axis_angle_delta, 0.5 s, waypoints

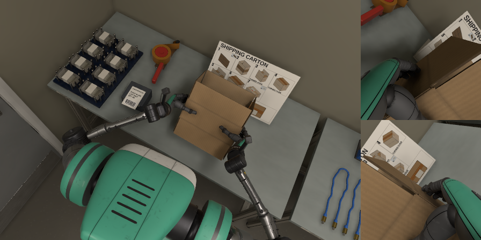R 487 -158 1044, 62 68 -40, 54 -73 -41, 96, tips 15 -11 122, 21 108 123, 4 107 125, -13 107 121, -27 102 103. L 510 51 1039, 41 -84 -35, -71 -54 45, 96, tips 15 12 122, 21 -104 124, 4 -106 125, -12 -107 122, -28 -104 102. Base. Camera -67 -82 2122, 41 12 -91, 44 -90 8

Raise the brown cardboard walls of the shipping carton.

right position: -1.5 1.2 -1.8; rotation: 0.00 -1.00 0.06 15.9; gripper: 8.9; thumb: 0.0 0.4 0.1; index: 0.0 0.3 -0.2; middle: 0.1 -2.4 0.1; ring: 0.0 0.0 0.0
left position: -1.5 -0.3 -1.7; rotation: -0.12 -0.99 -0.07 15.8; gripper: 8.8; thumb: -0.1 -0.5 0.1; index: 0.0 1.3 0.3; middle: 0.0 1.5 0.2; ring: 0.0 0.1 0.0; little: 0.0 0.0 0.0
